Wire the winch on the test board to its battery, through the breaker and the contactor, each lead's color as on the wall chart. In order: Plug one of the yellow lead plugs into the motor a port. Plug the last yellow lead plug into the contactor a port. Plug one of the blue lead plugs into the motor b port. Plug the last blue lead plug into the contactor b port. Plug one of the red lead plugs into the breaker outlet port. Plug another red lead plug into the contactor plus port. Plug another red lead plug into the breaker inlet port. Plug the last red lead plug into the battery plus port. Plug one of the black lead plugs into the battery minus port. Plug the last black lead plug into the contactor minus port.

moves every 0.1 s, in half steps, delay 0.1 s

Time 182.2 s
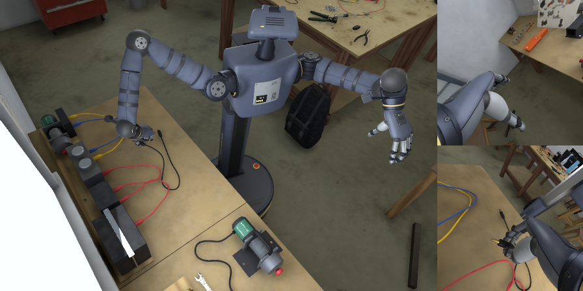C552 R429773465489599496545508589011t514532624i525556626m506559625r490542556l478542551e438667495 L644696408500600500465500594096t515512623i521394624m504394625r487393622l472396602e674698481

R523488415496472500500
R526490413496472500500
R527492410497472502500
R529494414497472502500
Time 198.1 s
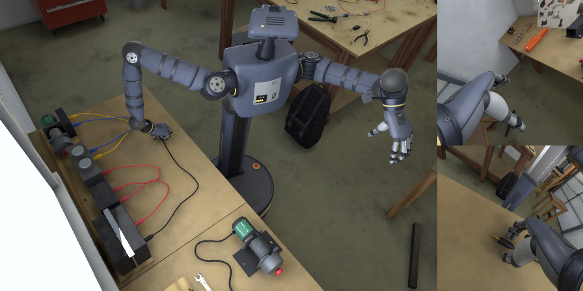C552 R443807503497600506589500546036t515521624i523573625m507572625r490540566l479539560e430684505 L644696408500600500465500594096t515512623i521394624m504394625r487393622l472396602e674698481

R499500503t500505500i500495500m500495500
R499502503i500495500m500495500
Rt500504500i500495500m500495500
Rt500504500i500495500m500495500
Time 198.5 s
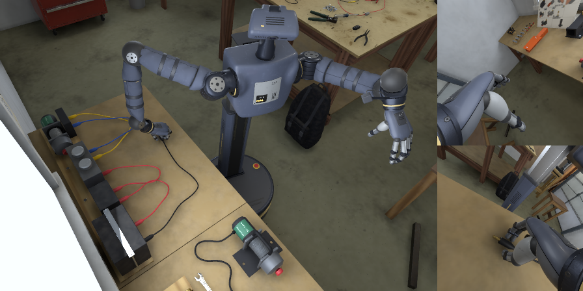C552 R443807503497600506589500546026t515526624i523567625m507567625r490540566l479539560e430684505 L644696408500600500465500594096t515512623i521394624m504394625r487393622l472396602e674698481

Rt500504500i500495500m500495500
Rt500504500i500495500m500495500
Rt500504500i500495500m500495500
Rt500504500i500495500m500495500
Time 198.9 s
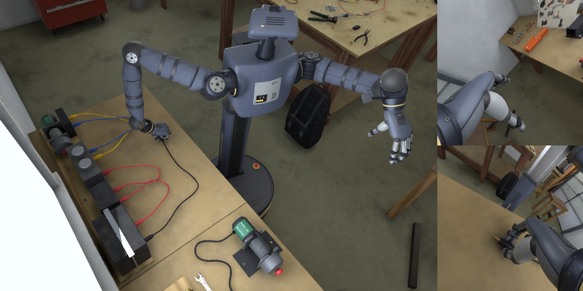C552 R443807503497600506589500546015t515530624i523561626m507561625r490540566l479539560e430685505 L644696408500600500465500594096t515512623i521394624m504394625r487393622l472396602e674698481

Rt500499500i500494500m500499500
Rt500504499i500498499m500498499
Rt501511497i499497498m499495498r500500498l500501498
Rt502518494i499495497m499493496r500500497l501500497
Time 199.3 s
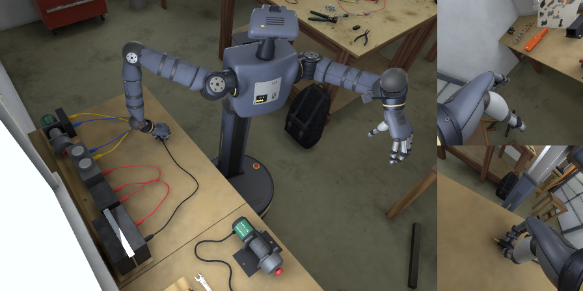C552 R443807503497600506589500546013t515530625i524558626m507559626r490540566l479539560e430684505 L644696408500600500465500594096t515512623i521394624m504394625r487393622l472396602e674698481

Rl501500497
Ri499492497m500492496r500500497l501500497
Rt501515496r500500497
Rl500500498
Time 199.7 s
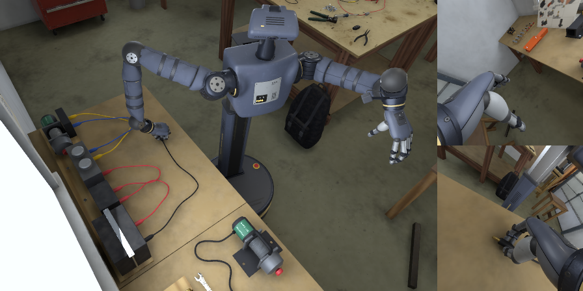C552 R443807503497600506589500546011t515533624i524559625m507559625r490540562l480539556e429685505 L644696408500600500465500594096t515512623i521394624m504394625r487393622l472396602e674698481

R500498500r500500497l500500498
R498492501e504496510
R498484501500498500500t502515495r500501497l500501498
R498474497500496500500
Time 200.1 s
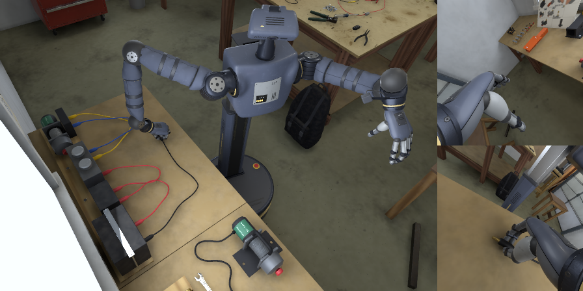C552 R443806503497600506588499547011t515533624i524558625m507559625r490540559l479539553e430684506 L644696407500600500465500594096t515512623i521394624m504394625r487393622l472396602e674698481

R494462494500494500500
R489454493500490500500r500501498l500501499
R485454491500484500500
R480464487500476500500e512476500
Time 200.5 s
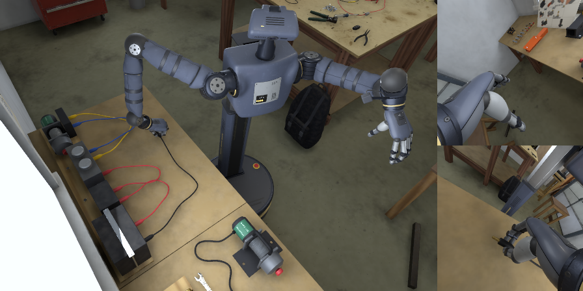C552 R441798501497600506585500552011t515533624i524559625m507559625r490542557l479541552e433678507 L644696408500600500465500594096t515512623i521394624m504394625r487393622l472396602e674698481

R476474484500468500500i498492498r499501499l500501499
R471480483500464500500
R467484478500464500500
R465486477500464500500
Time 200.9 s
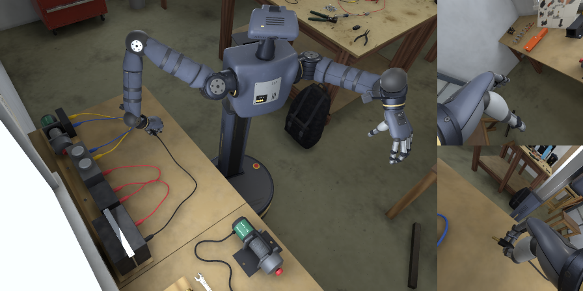C552 R435792498496600505570500572011t515533624i524559626m507559625r490542556l478542551e435674506 L644696408500600500465500594096t515512623i521394624m504394625r487393622l472396602e674698481

R465486477500464500500e499500487
R463488474500464500500
R463492471500464500500
R466494472501464502500
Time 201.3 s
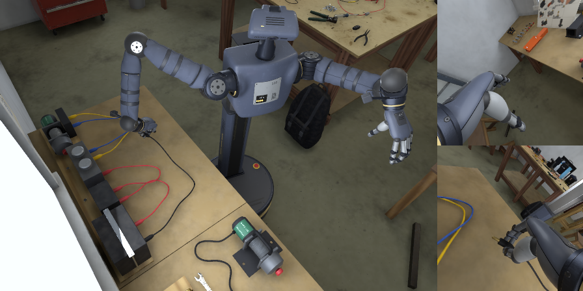C552 R427789492495600504547499588011t515532624i524559626m507559625r490542556l478542551e434673502 L644696408500600500465500594096t515512623i521394624m504394625r487393622l472396602e674698481

R469496472499464503500
R470498474500464500500
R471500476500464500500
R471502476500466500500e494508490
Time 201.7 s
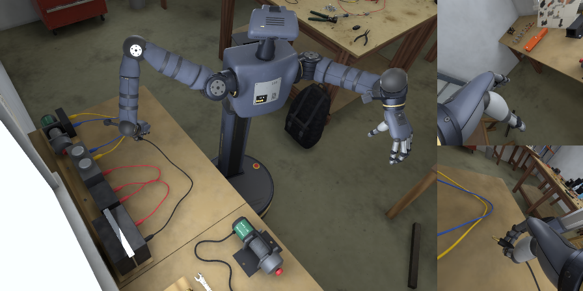C552 R419788486494600502521499598011t515532624i524559626m507559625r490542556l478542551e434674498 L644696407500600500465500594096t515512623i521394624m504394625r487393622l472396602e674698481

R471504473500466500500
R473504472500464500500
R475504471500464500500
R475506471498464501500
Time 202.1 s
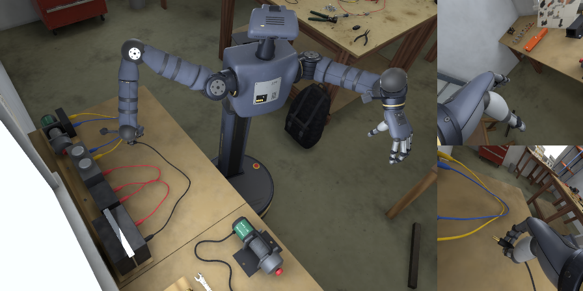C552 R413789480494600501494499600011t515532624i524559626m507559625r490542556l478542551e433675494 L644696408500600500465500594096t515512623i521394624m504394625r487393622l472396602e674698481

R473508472498464501500
R474508469500464500500
R474508469500464500500
R473510472500466500500e496512493
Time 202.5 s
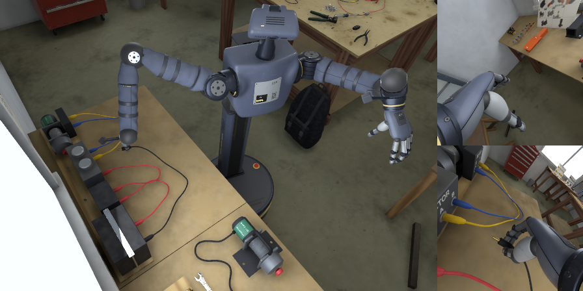C552 R407791473494600499467499594011t515532624i524559626m507559625r490542556l478542551e432677491 L644696408500600500465500594096t515512623i521394624m504394625r487393622l472396602e674698481

R474512476500472500500
R476514480500482500500
R481516484500490500500
R488516489
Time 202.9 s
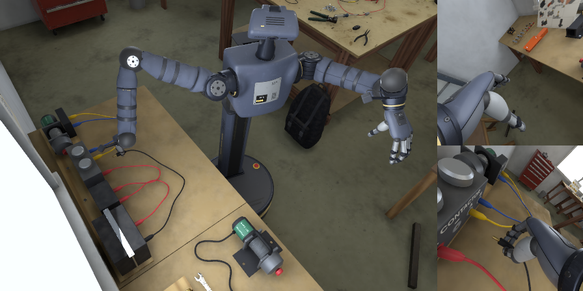C552 R402794467495600498450500587011t516532624i524559626m507558625r490542556l478542551e431679489 L644696408500600500465500594096t515512623i521394624m504394625r487393622l472396602e674698481

R492510495t501516495m499493498r500501500
R497504499
hold
R500500500498500501500
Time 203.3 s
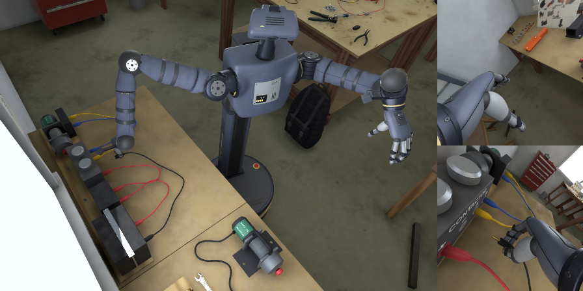C552 R400796466495600498449500586011t515533624i524559626m506559626r490543556l478542551e430682487 L644696407500600500465500594096t515512623i521394624m504394625r487393622l472396602e674698481

R500500500
hold
hold
R495498496500498500500
R489498490502496499500
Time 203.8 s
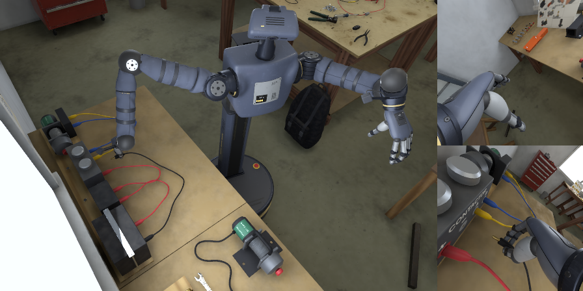C552 R400796466495600497449500586011t515533624i524559626m506558626r490543556l478542551e430682487 L644696408500600500465500594096t515512623i521394624m504394625r487393622l472396602e674698481

R481500484502492499500
R475500478502490499500
R471500476502490499500
R472498477501490497500
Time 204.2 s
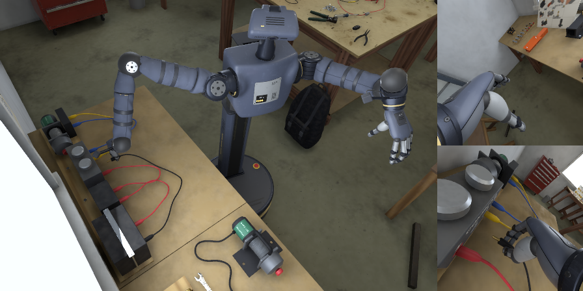C552 R395796462496600498444499583011t515533624i524559626m506558626r490543556l478542551e430683486 L644696408500600500465500594096t515512623i521394624m504394625r487393622l472396602e674698481

R470498479499492498500
R471498480500494500500
R480500487
R489500493t500515495m500493496
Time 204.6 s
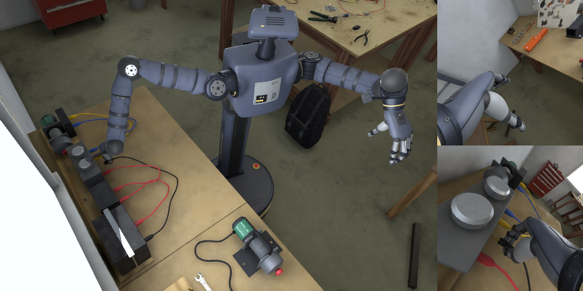C552 R389796458497600498440500580011t515533624i524559626m506558626r490543556l478542551e429685484 L644696408500600500465500594096t515512623i521394624m504394625r487393622l472396602e674698481

R493498497
hold
hold
R498498501
R494498499
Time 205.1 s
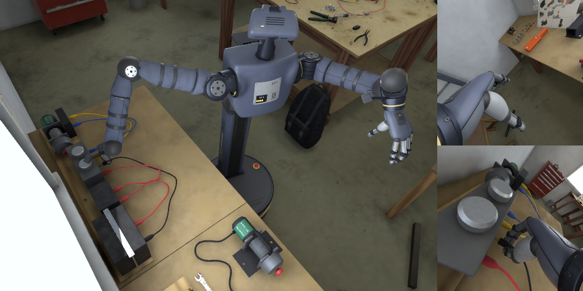C552 R388796457497600498440500580011t515533624i524559626m507559625r490543556l478542551e429686483 L644696408500600500465500594096t515512623i521394624m504394625r487393622l472396602e674698481

R493498497
R494500494
R494500494
R494500494
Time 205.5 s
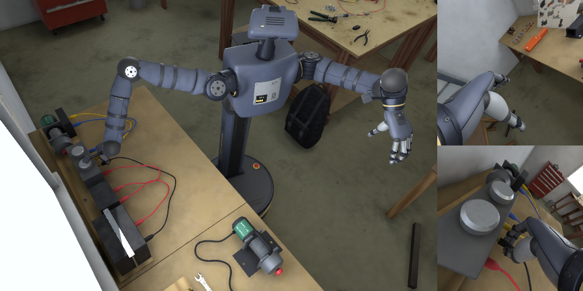C552 R387795456497600498440500580011t515533624i524559626m507559625r490543556l478542551e429686483 L644696408500600500465500594096t515512623i521394624m504394625r487393622l472396602e674698481

R495500496
R497500499
R498500501
hold
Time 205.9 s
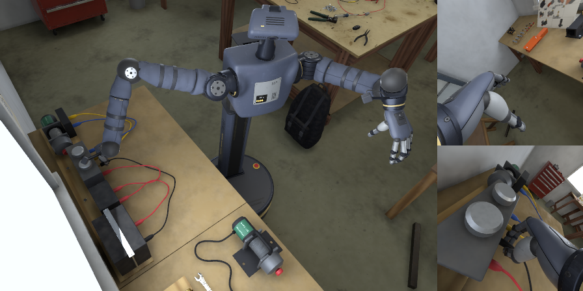C552 R386795456497600498440500580011t515533624i524559626m507559625r490543556l478542551e429687482 L644696408500600500465500594096t515512623i521394624m504394625r487393622l472396602e674698481

hold
R496500498t501519493i498490496m499491496
R495500496t503528488i497485494m498486494l500500501
R494500494496500500500t504531486i497484493m498485492
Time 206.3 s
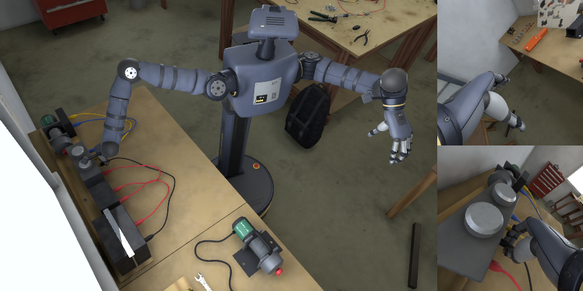C552 R385795456497600498440500580011t514533624i523558625m507559625r490543556l478542551e429687482 L644696408500600500465500594096t515512623i521394624m504394625r487393622l472396602e674698481

R492500495493500500500m499484492
R491500496490500499500t505531486i498483493e498498515
R488498496487500499500
R487498494491500501500
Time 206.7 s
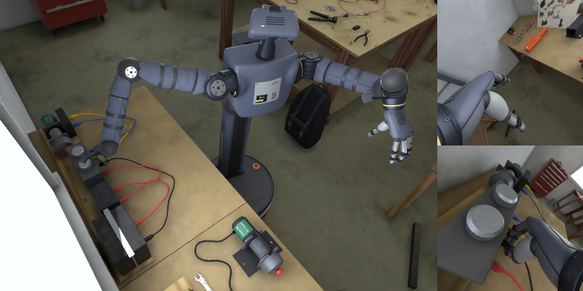C552 R384796455498600494440503580010t514533624i523558625m506558625r490543556l478542551e428687484 L645696408500600500465500594096t515512623i521394624m504394625r487393622l472396602e674698481

R490500495498500504500
R489498490503500508500
R488498489509500511500
R487500487512500511500
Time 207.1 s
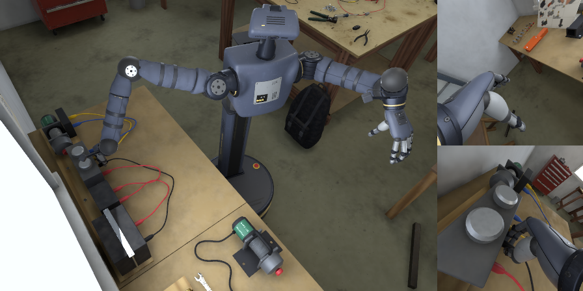C552 R384796455496600492440504580010t513533624i524557625m506558625r490543556l478542551e428687484 L645696408500600500465500594096t515512623i521394624m504394625r487393622l472396602e674698481

R486500485509500511500
R483498487503498505500
R480498487496498500500t508532486l500500499
R482500490492498498500
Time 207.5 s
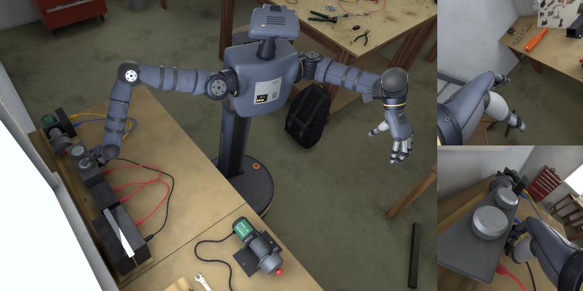C552 R383796454491600500440495580009t511533624i524557625m506558625r490543556l478542551e428690480 L645696408500600500465500594096t515512623i521394624m504394625r487393622l472396602e674698481

R482500490492498498500t507532486i496485494
hold
hold
R485500491498500501500
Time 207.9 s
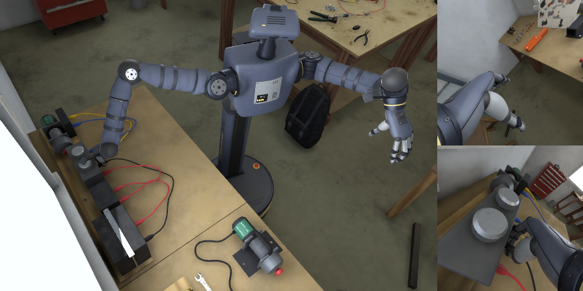C552 R383796454493600496440499580009t510533624i522557625m506557625r490543556l478542550e428689481 L645696408500600500465500594096t515512623i521394624m504394625r487393622l472396602e674698481

hold
hold
R485502491494498499500
R484502489491498496500
